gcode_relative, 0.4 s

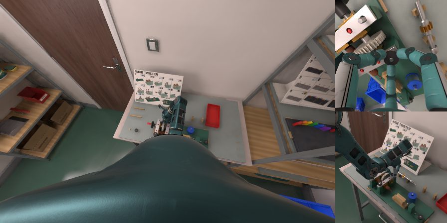R 461 19 125, 0 0 -100, 35 -94 0, 25, tips 0 -20 151, 18 10 152, -19 11 153. Base. Camera 96 5 912, 50 3 -87, 7 -100 0

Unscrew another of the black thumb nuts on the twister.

G91 G1 X0.0 Y0.0 Z0.0 A0.0 B0.0 C0.0 S30.6
M100 (thumb) 0.0 -3.9 -0.1
M100 (index) 2.8 2.1 -0.6
M100 (middle) -2.7 2.0 -0.6
